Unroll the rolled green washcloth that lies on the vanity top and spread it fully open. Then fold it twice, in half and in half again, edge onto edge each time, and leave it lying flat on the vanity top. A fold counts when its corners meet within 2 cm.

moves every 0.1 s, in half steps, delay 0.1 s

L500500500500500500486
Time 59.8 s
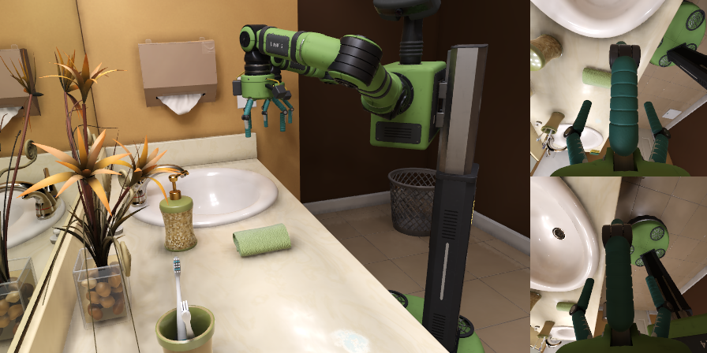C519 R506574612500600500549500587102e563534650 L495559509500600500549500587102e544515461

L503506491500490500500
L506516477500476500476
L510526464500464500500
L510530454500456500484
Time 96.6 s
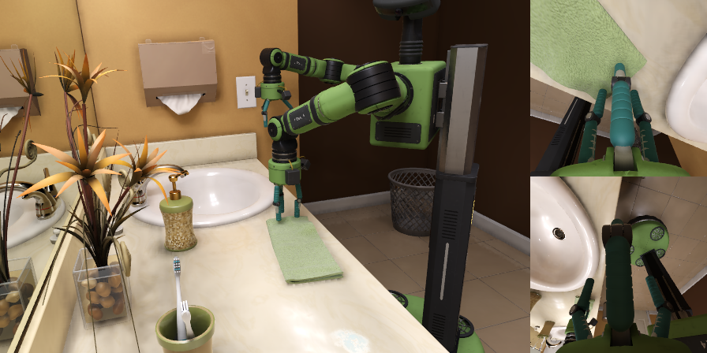C519 R506574612500600500549500587102e563534650 L510612502500600500402500519053e552527453

L509436492500504500506
L522424476500514500500
L539430458500526500506e585456489
L552440440500534500500
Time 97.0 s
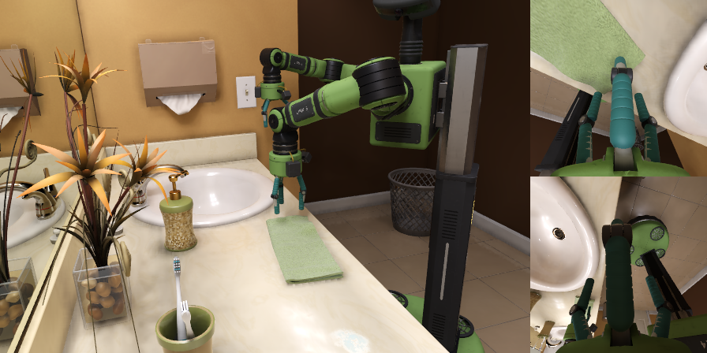C519 R506575612500600500549500587102e563534650 L512604500500600500403500523067e559522452

L555450435500536500500
L544466449500528500500
hold
L510494490
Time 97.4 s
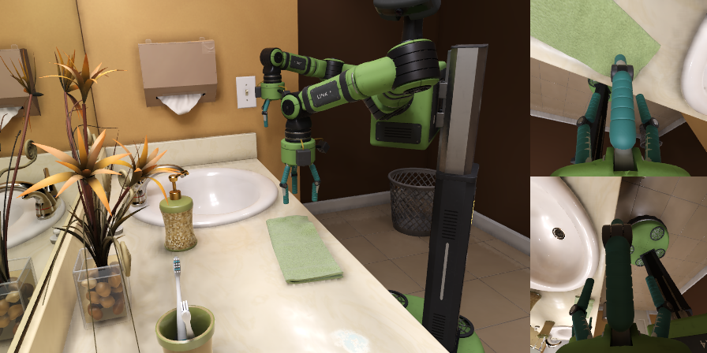C519 R506574612500600500549500587102e563534650 L519597492499600500407499538070e572517452

L502498498500502498500
hold
L500500498
hold
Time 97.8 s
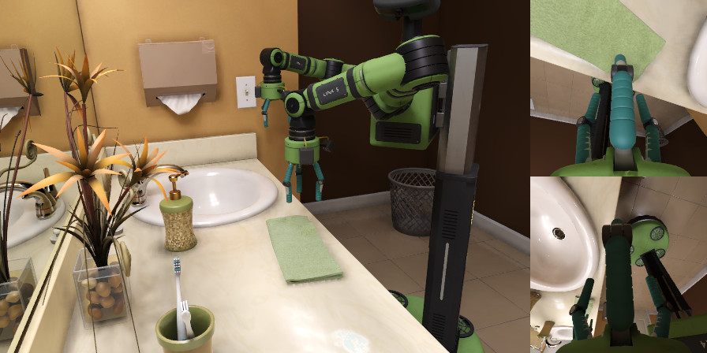C519 R506574612500600500549500587102e563534650 L520596490500600500409500541070e574516452

L500502500500502500495
L501508506500516500500
L502514512498530500493
L503520516498542500500
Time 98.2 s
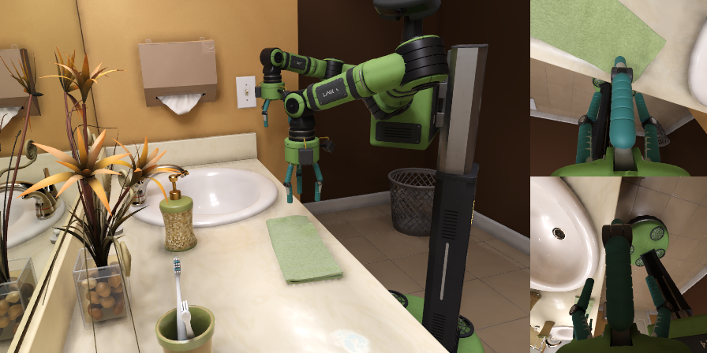C519 R506574612500600500549500587102e563534650 L520597491500600500411500546061e574516452

L503522518496548501495
L503522518496550503500
L503522518496552503495
L503522518496552503500
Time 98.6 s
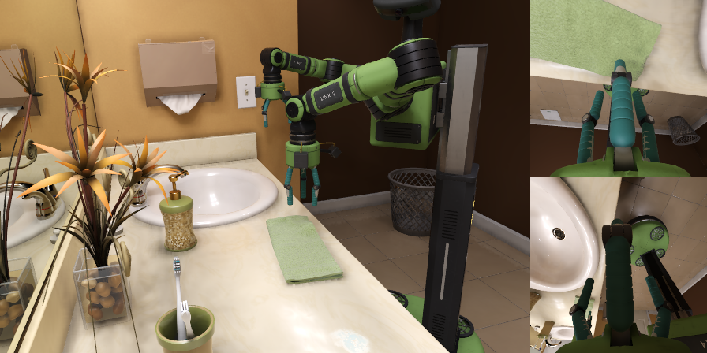C519 R506574612500600500549500587102e563534650 L521600493499600498426500567052e571518452

L503522518496552503495e480514500
L504524520496550501500e475516498
L504524520496550501496e477516498
L503524518496550501500
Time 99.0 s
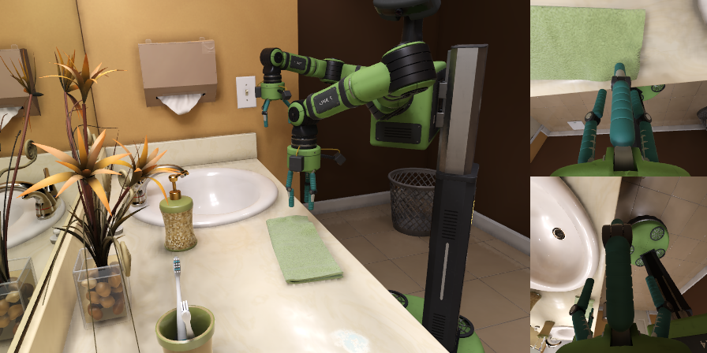C519 R506574612500600500549500587102e563534650 L521603496497600497444501583044e568519451

L501522516498548500495
L500516512498536500500
hold
hold
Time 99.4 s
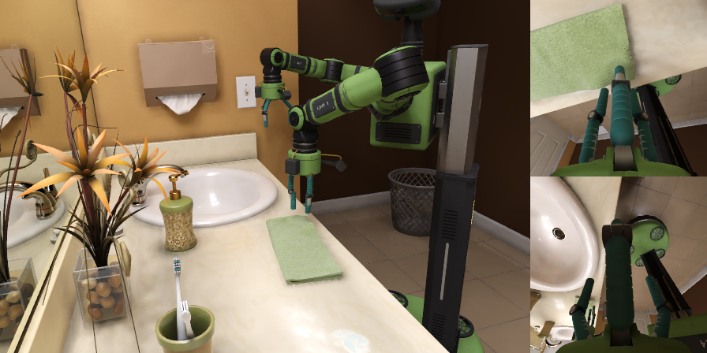C519 R506574612500600500549500587102e563534650 L521607498496600496467503594038e564521452

hold
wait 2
R500496500e500494500 Le498498498
R500488500e500488500 Le494492499
R500478500e500476500 L498502498e488484500
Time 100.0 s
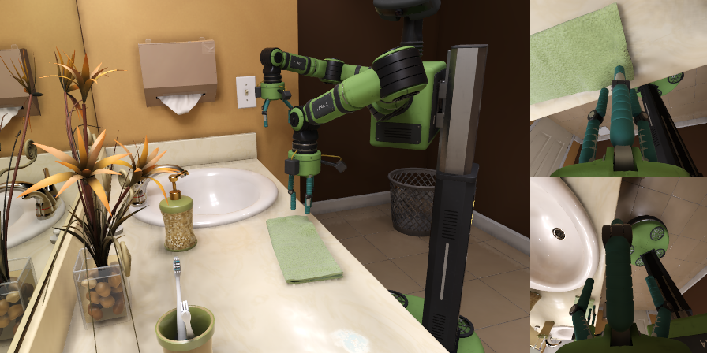C519 R506574612500600500549500587102e563534650 L521607499496600496468503595038e564521452

R500468500e500468500 Le482478501
R500458500e500458500 Le478472502
R500452500e500452500 Le476468500
R500448500e500448500 Le474466501
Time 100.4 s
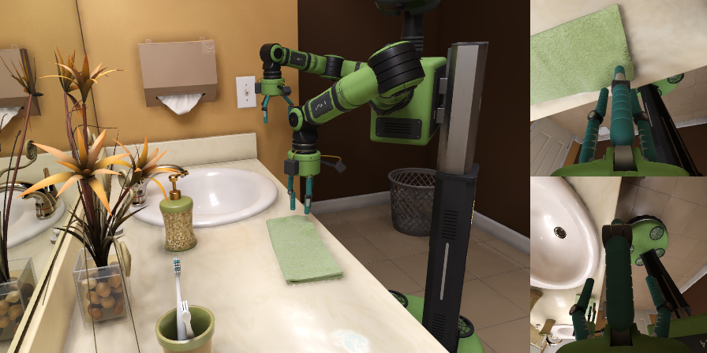C519 R506569612500600500549500587102e563527650 L521607498496600496467503595038e561517452

R500448500e500448500 L502500502e472466501
R500450500e500450500 Le472468503
R500456500e500456500 Le476472502
R500464500e500462500 L500498500e480476502
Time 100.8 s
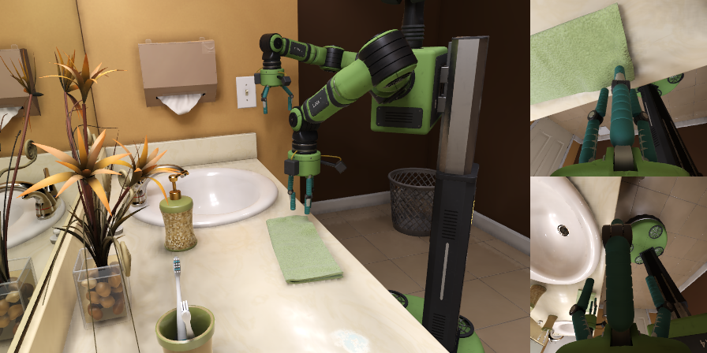C519 R506561612500600500549500587102e563520650 L521607499496600496467503594038e556512452

R500474500 Le488484500
R500484500
hold
hold
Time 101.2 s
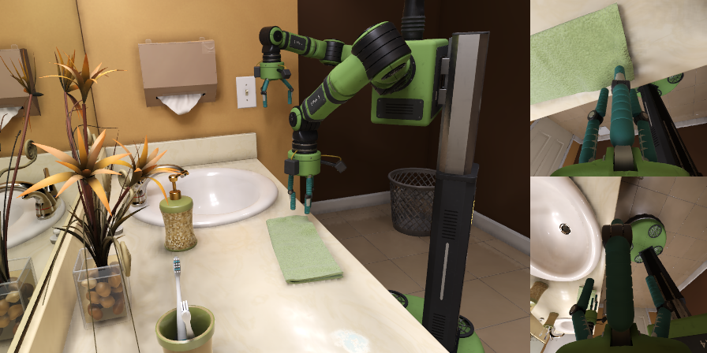C519 R506557612500600500549500587102e563516650 L521607499496600496467503595038e555510452

hold
L501508506500514500483
L504520509498526502500
L504532513498534502503
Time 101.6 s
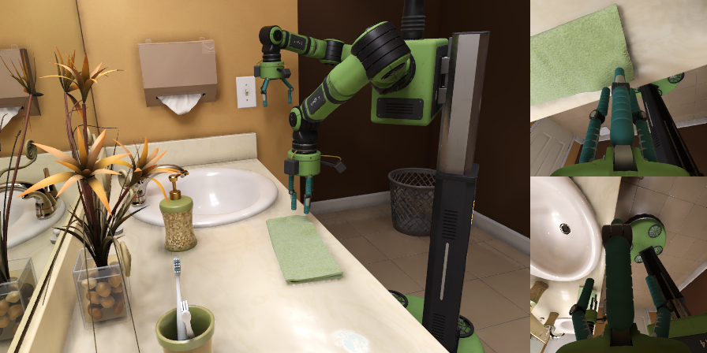C519 R506557612500600500549500587102e563516650 L521608499496600496472503596021e554511452

L504538511498532502500
L501542508
L503544504498512500496
L500534502500504500500
